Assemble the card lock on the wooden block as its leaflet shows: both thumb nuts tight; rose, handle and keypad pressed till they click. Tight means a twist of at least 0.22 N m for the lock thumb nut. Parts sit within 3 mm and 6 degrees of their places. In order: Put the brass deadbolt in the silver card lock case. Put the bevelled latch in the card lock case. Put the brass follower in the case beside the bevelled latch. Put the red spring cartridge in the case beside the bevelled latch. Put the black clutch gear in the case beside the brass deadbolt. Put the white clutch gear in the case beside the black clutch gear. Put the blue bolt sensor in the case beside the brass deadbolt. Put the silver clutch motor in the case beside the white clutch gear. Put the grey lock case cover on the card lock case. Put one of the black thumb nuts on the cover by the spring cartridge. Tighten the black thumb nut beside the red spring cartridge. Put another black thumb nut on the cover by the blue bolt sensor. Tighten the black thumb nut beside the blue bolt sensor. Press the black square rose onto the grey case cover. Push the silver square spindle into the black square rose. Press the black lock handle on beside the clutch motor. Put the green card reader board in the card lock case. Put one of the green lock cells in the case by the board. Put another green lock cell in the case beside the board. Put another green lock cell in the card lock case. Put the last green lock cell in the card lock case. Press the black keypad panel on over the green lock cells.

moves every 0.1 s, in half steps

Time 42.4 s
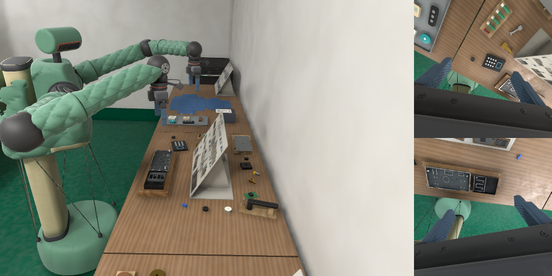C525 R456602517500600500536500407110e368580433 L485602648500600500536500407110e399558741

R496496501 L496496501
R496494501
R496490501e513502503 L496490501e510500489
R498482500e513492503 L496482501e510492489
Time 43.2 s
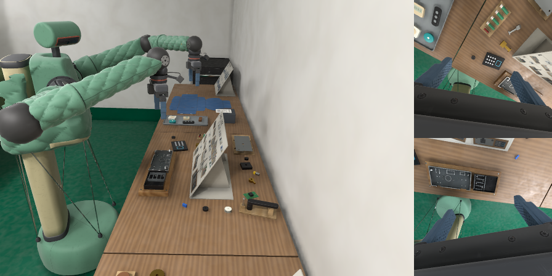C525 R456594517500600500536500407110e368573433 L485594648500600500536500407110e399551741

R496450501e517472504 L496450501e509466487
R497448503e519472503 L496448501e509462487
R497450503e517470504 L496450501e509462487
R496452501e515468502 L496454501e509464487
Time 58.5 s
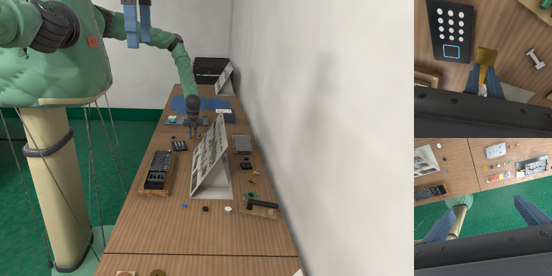C525 R467514400500600500500500400110e353491354 L486667610500600500599500513014e448546711

L435468416500438500500e520538471
L441480407500438500500
L442486401500436500500
L443494403500438500500
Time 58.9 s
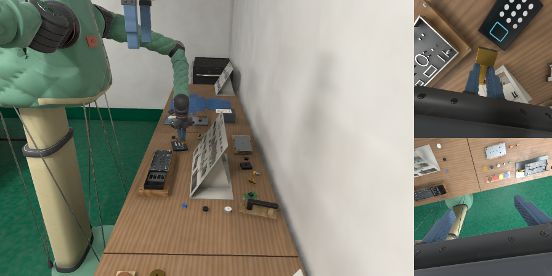C525 R467514400500600500500500400110e354492353 L470660588500600500578500563014e452557703

L443500403500440500500e529574434
L442504401498438500500e527578426
L444508402498438500500e519584422
L443514403500438500500e510592418
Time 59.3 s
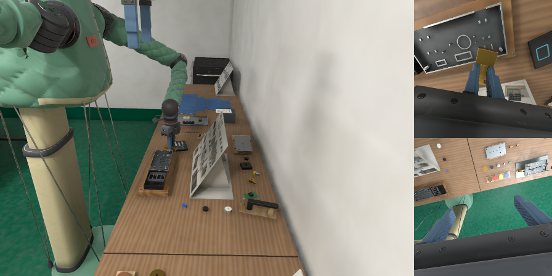C525 R467514400500600500500500400110e354491354 L458662567499600500541500591014e457575689

L445518408500440500500e500594416
L449522415500448498500e495586420
R497496504 L456524424500460498500e494574424
L464520442498478500500e497550440
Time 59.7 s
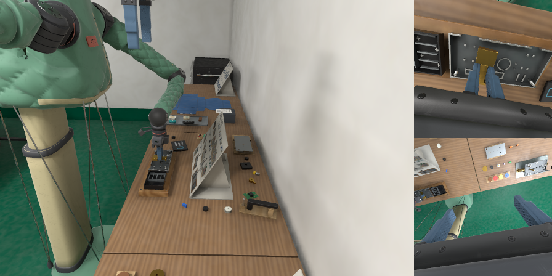C525 R467514400500600500500500400110e354492353 L447667548500600501503499600014e455593672

L473516460
L485508481
L494500497500500500500
hold
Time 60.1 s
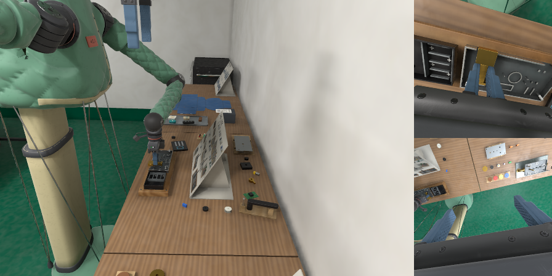C525 R467514400500600500500500400110e355492353 L444669542500600500500500600014e455598667

hold
L496498501512500492500
L492500500523500486500
L492502498521500488500
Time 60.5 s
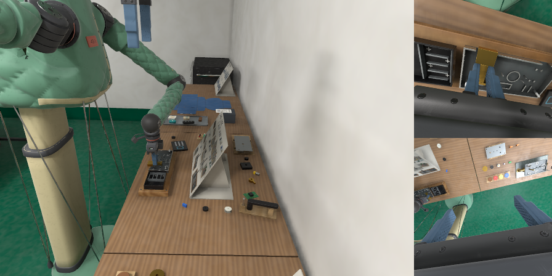C525 R467514400500600500500500400110e354492353 L443670542505600508499492600014e457599661

L496504499514500492500
L496504499
L497500495498502500500
L496502499490502500500
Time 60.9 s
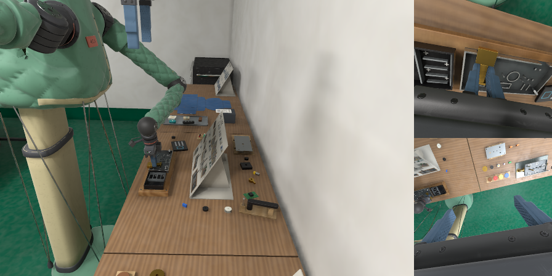C525 R467514400500600500500500400110e355492353 L443671541508599514500486599014e458600657

L498506502482500499500
L497508504480500498500
L499508504484500499500
L504506503492500500500
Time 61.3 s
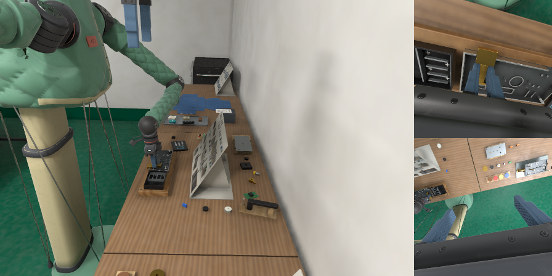C525 R467514400500600500500500400110e354492353 L442673542509600502500498600014e454600664

L508502502498500502500
L504500501501500506500
L504502501500500510500e511492496
L502504500498500510500
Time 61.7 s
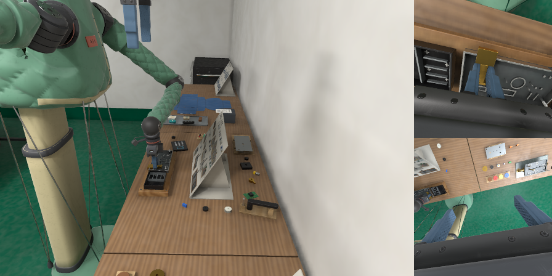C525 R467514400500600500500500400110e355492353 L443674542503600501500499600014e454599665

L500502502499500506500
hold
hold
L500502502500500500515
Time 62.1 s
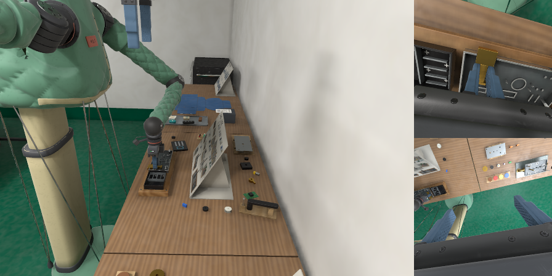C525 R467514400500600500500500400110e355492353 L443675542500600500500500600014e454599666

L500502502500500500509
hold
hold
hold
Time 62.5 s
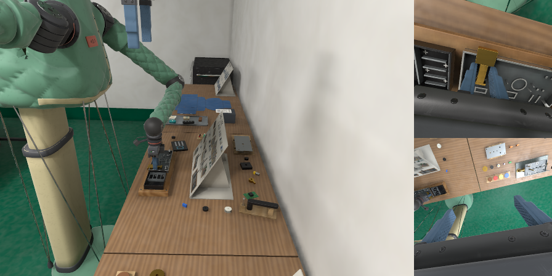C525 R467514400500600500500500400110e355492353 L443675542500600500500500600023e454599666

L498496502500500500497
hold
L498496502500500500509
L498494502
L498484502
L499470506
